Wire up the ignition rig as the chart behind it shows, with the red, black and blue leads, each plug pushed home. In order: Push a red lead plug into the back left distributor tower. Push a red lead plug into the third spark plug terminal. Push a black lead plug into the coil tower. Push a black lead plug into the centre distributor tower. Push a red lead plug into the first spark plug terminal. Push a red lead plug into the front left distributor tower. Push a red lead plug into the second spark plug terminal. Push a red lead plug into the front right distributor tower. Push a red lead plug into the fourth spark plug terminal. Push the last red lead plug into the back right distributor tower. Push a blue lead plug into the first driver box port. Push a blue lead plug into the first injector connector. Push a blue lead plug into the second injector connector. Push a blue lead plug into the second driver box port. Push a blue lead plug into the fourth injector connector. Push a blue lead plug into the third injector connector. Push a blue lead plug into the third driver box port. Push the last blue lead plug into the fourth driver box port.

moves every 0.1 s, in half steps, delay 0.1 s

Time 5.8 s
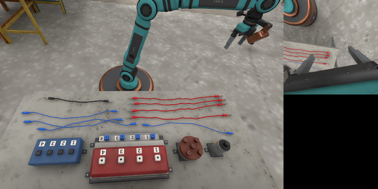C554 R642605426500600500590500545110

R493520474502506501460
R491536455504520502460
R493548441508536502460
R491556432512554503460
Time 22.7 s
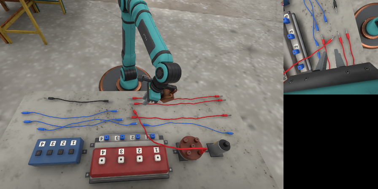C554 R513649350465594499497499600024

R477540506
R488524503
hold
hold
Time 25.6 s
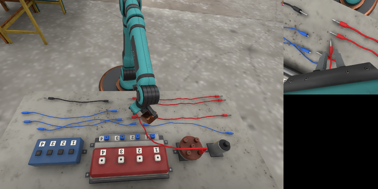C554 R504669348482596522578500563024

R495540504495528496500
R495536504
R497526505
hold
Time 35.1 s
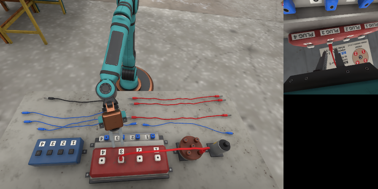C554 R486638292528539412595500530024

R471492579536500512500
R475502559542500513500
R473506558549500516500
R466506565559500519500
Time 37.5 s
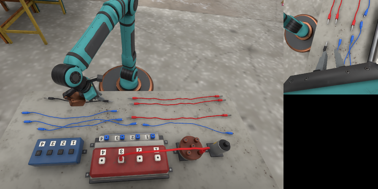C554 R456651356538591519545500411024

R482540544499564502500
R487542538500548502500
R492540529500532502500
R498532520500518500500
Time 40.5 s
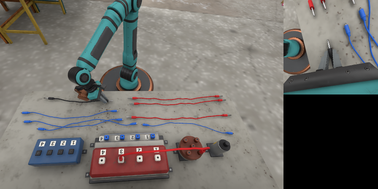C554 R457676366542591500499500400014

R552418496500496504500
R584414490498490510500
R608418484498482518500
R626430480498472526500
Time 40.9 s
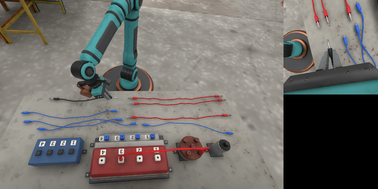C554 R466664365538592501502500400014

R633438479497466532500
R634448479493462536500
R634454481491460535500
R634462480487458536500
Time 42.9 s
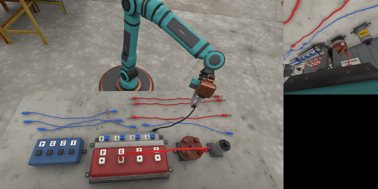C554 R579639339476573436594500465014

R630474410453450510500
R621474394454452506500
R607474380458456502500
R585478371466464500500
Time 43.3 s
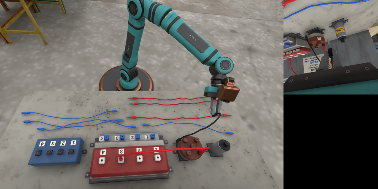C554 R600635324492553416600500491014

R560486372474474500500
R534494387484484500500
R514502406490490500500
R503504430
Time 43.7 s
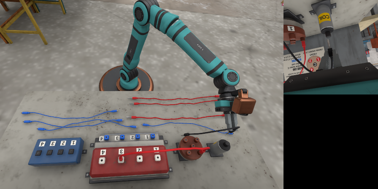C554 R611633305504541409600500505014

R497506452
R496502474
R497500488
hold
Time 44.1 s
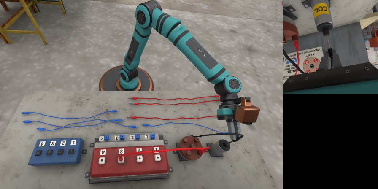C554 R611634297506540408600500506014

hold
hold
hold
hold
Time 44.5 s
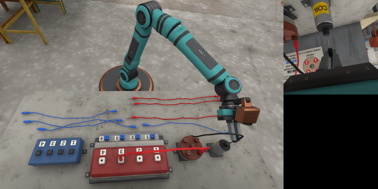C554 R611634296506540408600500506014

hold
R496496500
R494496500
hold
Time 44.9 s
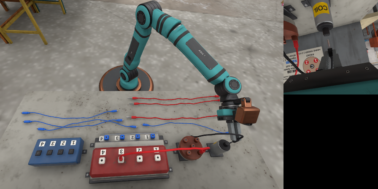C554 R611634296506540408600500506014

hold
hold
hold
hold
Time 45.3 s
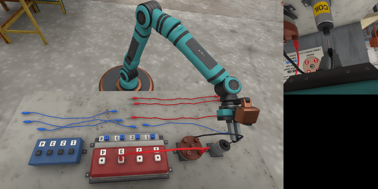C554 R611634296506540408600500506014

hold
hold
R498500504
R500502506
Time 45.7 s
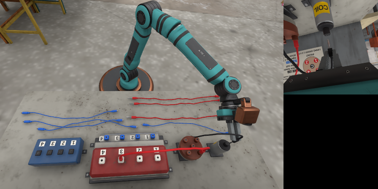C554 R611634296506540408600500506014

R500506506
R500506506
R498508504
R498510504
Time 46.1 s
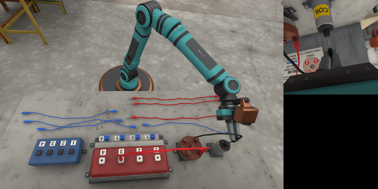C554 R611635297506540408600500506014

R498512502
R498512502
R498512502
R498512502
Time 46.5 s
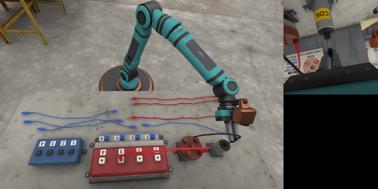C554 R611637297506540408600500506014

R498514502
R498514502
R498512502
R498514502
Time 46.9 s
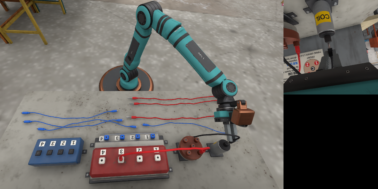C554 R611640297506539408600500506014

R498516502
R498516502
R498514502
R498518500
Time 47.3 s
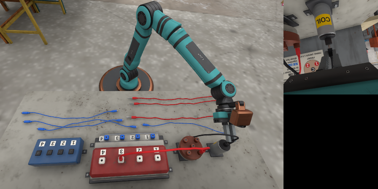C554 R611642297506539408600500506014

R498520500
R498524502
R498520502
R498520502
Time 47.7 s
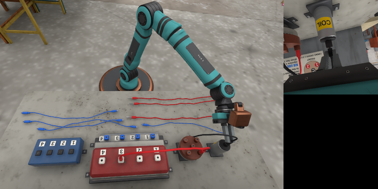C554 R611644297506539408600500506014

R498520502
R498524502
R498498502502500500500
hold
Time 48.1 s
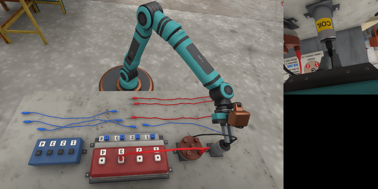C554 R611644297506537407600500506014

hold
hold
hold
hold
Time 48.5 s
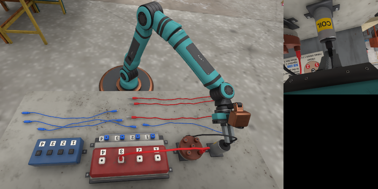C554 R611644297506539408600500506014

R498498504504500500500
hold
R498500504
R498502504
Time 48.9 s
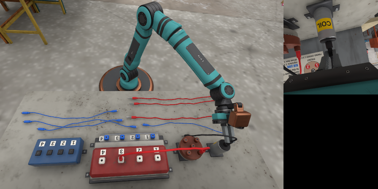C554 R611644297506539408600500506014

hold
hold
R498498502500500500500
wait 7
R498496502500500500514
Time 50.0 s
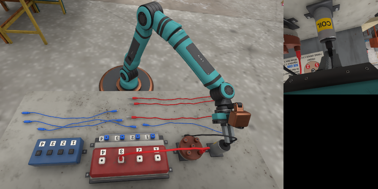C554 R611644297506539408600500506014

R498496502500500500510
hold
R497494512
R496490526502500498500
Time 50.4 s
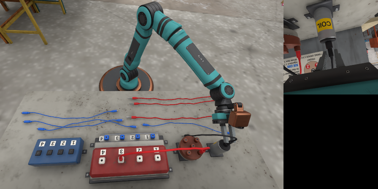C554 R611644297506539408600500506024

R493480552504500498500
R489466577
R474456597512500501500
R455446607524500501500
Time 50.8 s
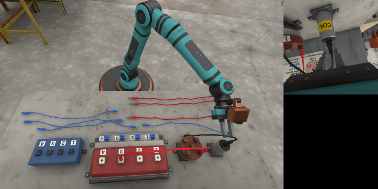C554 R611642303506540409600500506024

R431446606536498502500
R416446603542492503500
R402454590542480505500
R397466575542466507500
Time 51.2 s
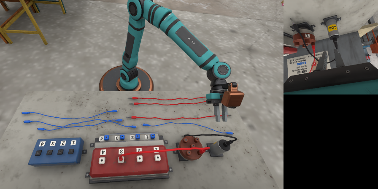C554 R602634320506554416600500507024

R392478554537456508500
R390490533533450507500
R391500514527446506500
R392516492517446505500
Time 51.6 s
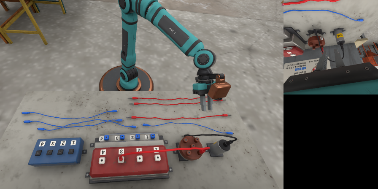C554 R585630330519571432596500527024

R398530475509446503500
R413546464502448501500
R432556462500452500500
R455560466500464500500
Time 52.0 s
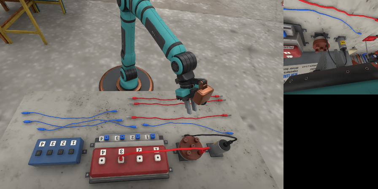C554 R568634328536576446584499555024

R476554472500476500500
R491542482
R498528490500494500500
hold
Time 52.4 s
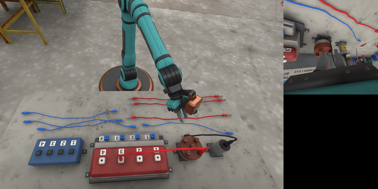C554 R563644322544576453573499568024

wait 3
R500498503
hold
R502500504
hold
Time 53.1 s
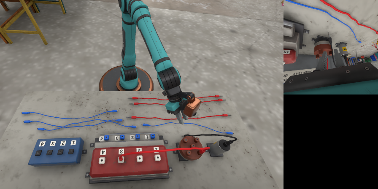C554 R563646322545576453573499569024

hold
hold
R501498501
R511506500497510500500
R521516495494520503500
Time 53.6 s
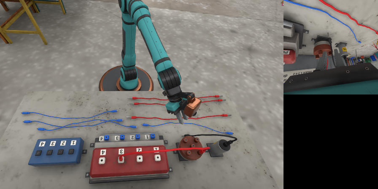C554 R563646322545576453573499568024

R525524493490532505500
R525528493488540505500
R523528493488546506500
R521526490487546505500
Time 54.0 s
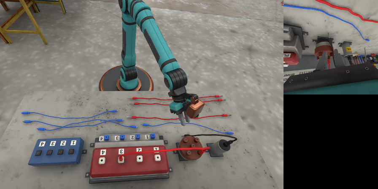C554 R567650321534575443584504555024

R522526487487548506500
R519528485486548509500
R518530484487554510500
R516532480487558512500
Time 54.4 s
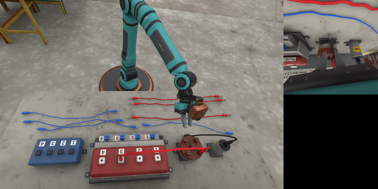C554 R570655319514572432595510530024

R513536477486562513500
R509538475487560514500
R503540474489548511500
R498542476494530508500
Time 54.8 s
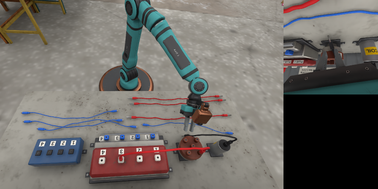C554 R573662315486567427598518498024

R495536480496516504500
R494526484
hold
hold
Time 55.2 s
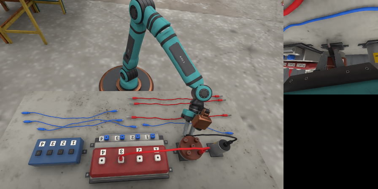C554 R572668311477565428597520487024

R498500500
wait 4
R496496501
R496496499
hold
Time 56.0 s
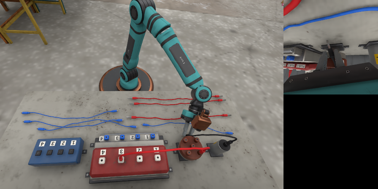C554 R572668311477565428597521487024

hold
hold
hold
R498498502500500500476
hold
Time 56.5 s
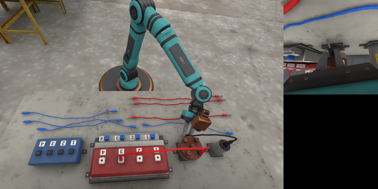C554 R572668311477565428597521487024

hold
hold
R499492506
R498480516
R498454531498500498500
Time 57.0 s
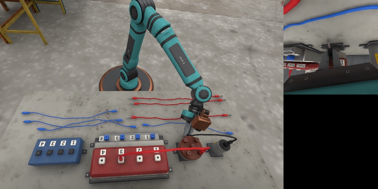C554 R572668311477565428597521487014

R498424543496498497500
R497392541489496491500
R498366531480494486500
R498358498474492483500
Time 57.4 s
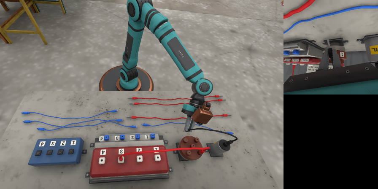C554 R572658316478564426597519488014

R499366458471490479500
R498400418472490481500
R498444394474490483500
R498484396479490486500
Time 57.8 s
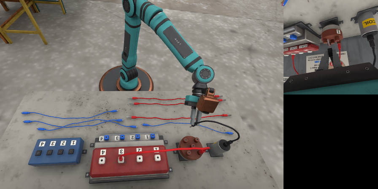C554 R572637312488554417599507490014

R496508412
R495514436492496495500
R497514460
R497508476
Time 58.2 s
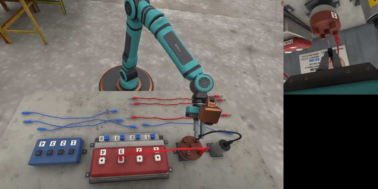C554 R572636297495547412600501494014

hold
hold
hold
hold
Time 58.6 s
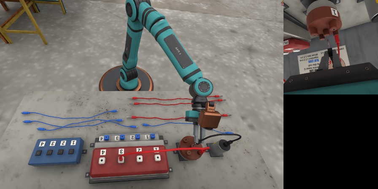C554 R571638294495546412600500494014

R498500502
R498504502502500500500
R498508502
R498512500502500498500
R498514500502500498500
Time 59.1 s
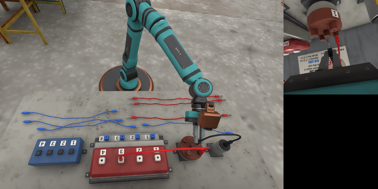C554 R571639294495547412600500494014

R498514502
R498512502
R498512502
R498512500
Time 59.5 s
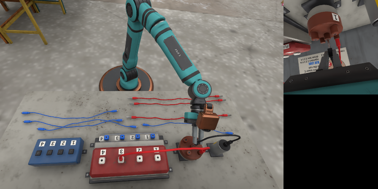C554 R571641294495548412600499494014

R498512500
R498512500
R500514500
R500514500
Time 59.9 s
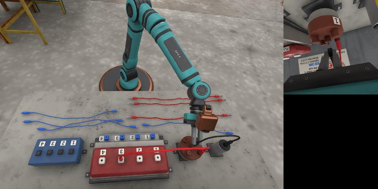C554 R571644294495548412600499494014

R500518500
R500518500
R498516500
R498518500
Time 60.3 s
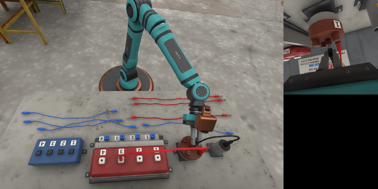C554 R571646294495547412600499494014

R498520500
R498524500
R498522500
R498522500
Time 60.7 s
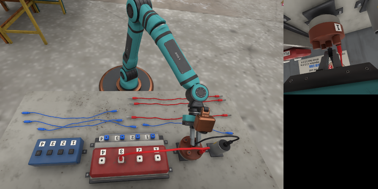C554 R571648294495547412600499494014

R498520500
R498520500
R498498500502500500500
hold
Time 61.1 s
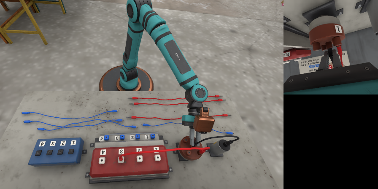C554 R571648294495546412600499494014

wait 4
R498498502
hold
R498500502
R498502500
hold
